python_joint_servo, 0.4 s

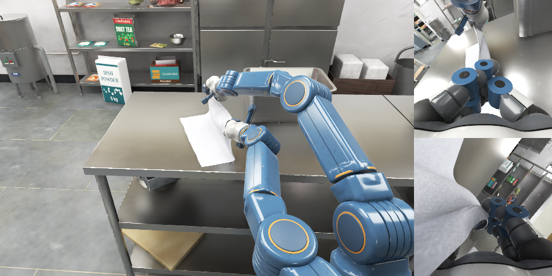R joints 72 43 26 53 102 -19 -151, 385 -880 134, 37 -78 -50, 57 -23 79, 0, tips 0 -5 110, 17 7 113, -16 7 113. L joints -49 102 76 45 45 -33 -59, 296 -604 132, 33 -88 -34, -92 -21 -34, 0, tips 0 -8 107, 21 12 107, -21 7 110. Torso joints 97. Camera 317 199 635, 7 -82 -56, -100 -7 -2
right.servo_j([1.263, 0.745, 0.460, 0.930, 1.779, -0.323, -2.631])
right.gripper.move(0.000)
right.move_thumb(0.000, -0.005, 0.110)
right.move_index(0.017, 0.007, 0.113)
right.move_middle(-0.016, 0.007, 0.113)
left.servo_j([-0.855, 1.783, 1.319, 0.785, 0.788, -0.571, -1.032])
left.gripper.move(0.000)
left.move_thumb(0.000, -0.008, 0.107)
left.move_index(0.021, 0.012, 0.107)
left.move_middle(-0.021, 0.007, 0.110)
torso.move(0.097)

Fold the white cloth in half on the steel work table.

right.servo_j([1.198, 0.777, 0.406, 0.915, 1.694, -0.332, -2.611])
right.move_thumb(0.000, 0.005, 0.101)
right.move_index(0.015, -0.003, 0.106)
right.move_middle(-0.015, -0.002, 0.106)
left.servo_j([-0.831, 1.807, 1.352, 0.767, 0.802, -0.588, -0.931])
left.move_thumb(0.000, -0.016, 0.098)
left.move_index(0.015, 0.014, 0.105)
left.move_middle(-0.015, 0.014, 0.105)
